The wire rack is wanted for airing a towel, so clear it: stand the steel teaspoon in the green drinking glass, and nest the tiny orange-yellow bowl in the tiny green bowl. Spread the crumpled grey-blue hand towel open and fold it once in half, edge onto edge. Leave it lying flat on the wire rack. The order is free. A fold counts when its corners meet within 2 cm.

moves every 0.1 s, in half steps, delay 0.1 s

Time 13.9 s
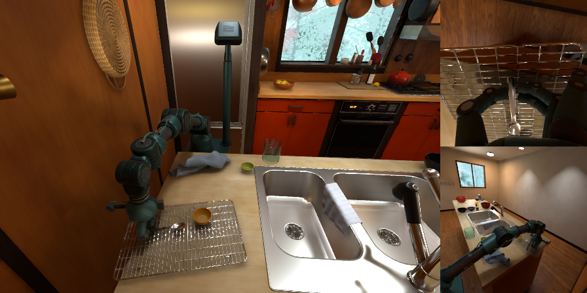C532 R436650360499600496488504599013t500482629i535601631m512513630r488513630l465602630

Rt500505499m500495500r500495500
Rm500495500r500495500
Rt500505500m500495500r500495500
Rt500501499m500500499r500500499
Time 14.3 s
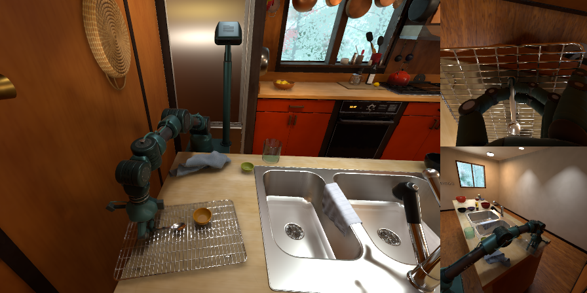C532 R436650360499600496488504599005t500485629i535601631m512508631r488508631l465602630

Rt500502498i500499500m500499499r500498498l500498502
Rt500503497i500496503l500495505
Rt500504498i500494505m500497499r500497498l500493506
R501500497i500494505l500492506
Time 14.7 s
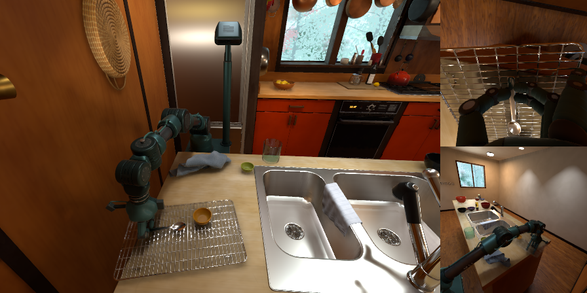C532 R436650360499600496488504599002t500487628i535599632m512507630r488507630l465601631

R501496497i500494505l500493505
R501490497i500494504r500498500l500493505
R499482498m500499500l500494505
R499466498496500500500t500501500i500497502m500499500l500493504
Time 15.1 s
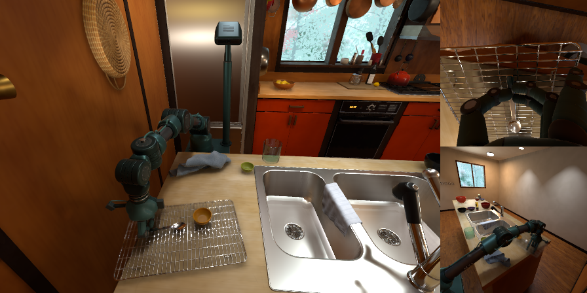C532 R437649360499600496488504599000t500489627i535593637m512505629r488504629l465595636

R499452498494500501500t500502500i500495503m500499500r500499500l500493504
R500452500494500501500i500494504m500499500l500496503
R500464500496500500500i500495503m500499500r500499500l500493504
R500480500i500496502m500498500r500499500l500495503
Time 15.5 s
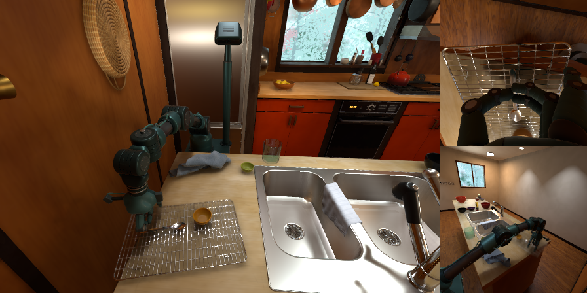C532 R436640360499600492488508599000t500490627i535588641m512504629r488503629l465589640

R500494500t500501500l500499500
Ri500497501r500499500l500499500
Ri500498501
R500504500t500498500i500504498m500504501r500504501l500503498
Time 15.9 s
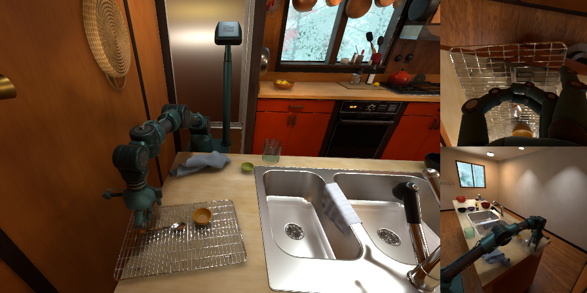C532 R436638360499600492488508599000t500490627i535583642m512503629r488503629l465583642

R500508500t500491501i500512493m500512501r500512501l500512492
R500514500502498499500t500487501i500513491m500517501r500517501l500516489
R502518499t500488501i500513491m500515501r500514501l500515489
R500522500503498501500i500510492m500509500
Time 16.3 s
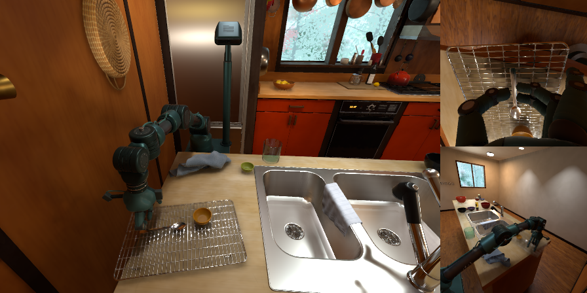C532 R436641360499600492487507599018t500482628i535596634m512517631r488517631l465598633

R502520499r500504500
R502520499502498499500
R500520500502498499500
R500522500
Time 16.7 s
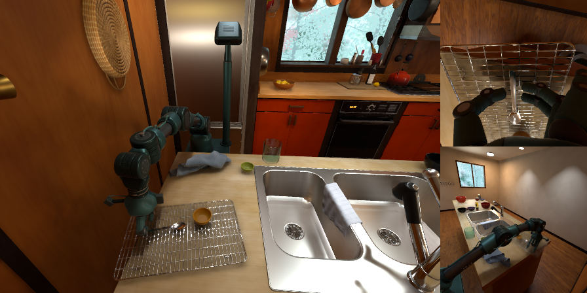C532 R437645360499600494486506599025t500477628i535602629m512521630r488521631l465602629

R502522499502498499500
R500520500
R498520501
R500516500
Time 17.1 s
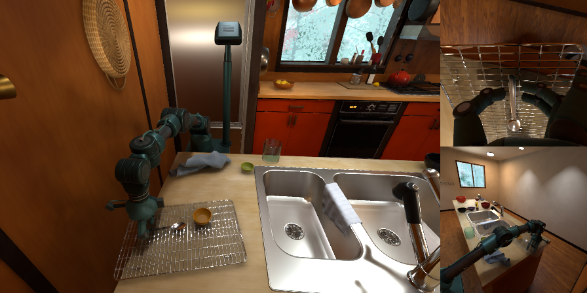C532 R437650360500600495485505599026t500477628i535602629m512521630r488521631l465602629

R500512500
Rl500499501
hold
Rl500498502
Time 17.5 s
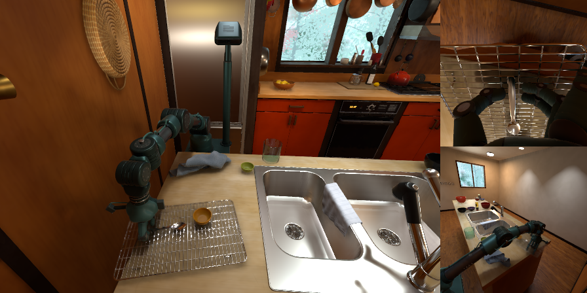C532 R437651360500600496485504599026t500477628i535603629m512521630r488521630l465603628

R499504498498500501500
Ri500499501
hold
hold
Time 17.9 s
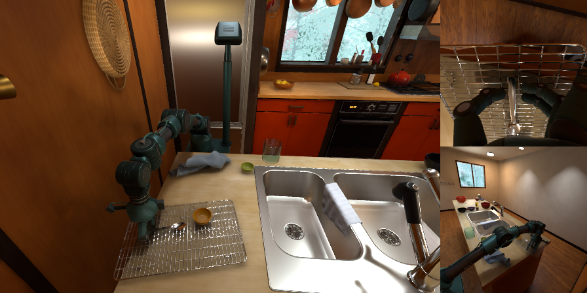C532 R437651360499600496485504599026t500477628i535603629m512521630r488521630l465603628

R499504498502500499500
R499504498508500498500i500499500
hold
hold
Rl500501500
